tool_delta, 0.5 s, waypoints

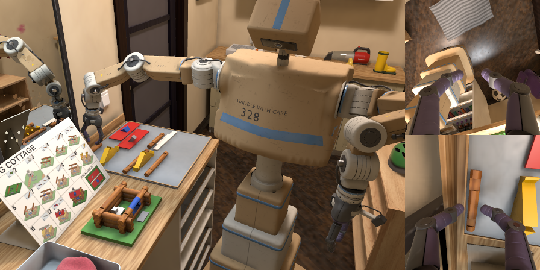R -486 773 1343, -13 99 5, 95 14 -29, 26, tips 0 -22 146, 0 21 146. L 359 634 616, 0 100 0, -68 0 -73, 29, tips 0 23 146, 0 -22 147. Base. Camera 841, 1 48 88, 100 -3 0

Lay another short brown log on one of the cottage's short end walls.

R500502542502499505501t500500500i500500500 L500499500500500500501t500500500i500500500 B500500500
